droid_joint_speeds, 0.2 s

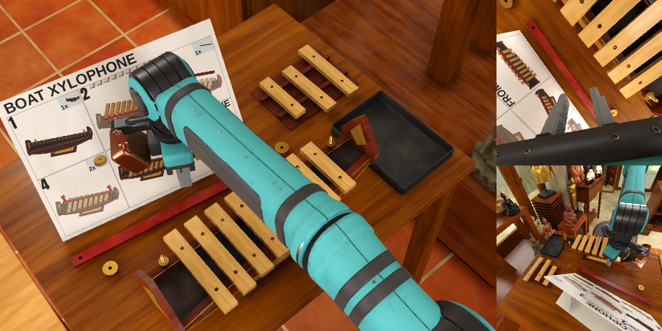R joints -9 16 80 0 83 -62, 814 118 175, 0 0 -100, -94 33 0, 34. Camera 160 292 1140, 52 -24 -82, -49 -87 -5

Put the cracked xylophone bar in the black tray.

[0.22, -0.34, 0.44, 0.01, -0.10, 1.46, 0.69]
